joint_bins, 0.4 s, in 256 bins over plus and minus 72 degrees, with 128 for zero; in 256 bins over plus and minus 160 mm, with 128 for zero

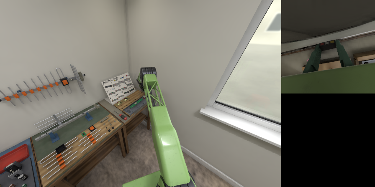R joints 8 65 63 -30 40 70, 1144 -226 -5, 23 -35 -91, -84 -54 -1, 43. Torso joints 615. Base. Camera 25 170 760, 79 -23 -56, -28 -96 0

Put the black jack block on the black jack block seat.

128 127 129 128 128 128 81 128 128 128 128
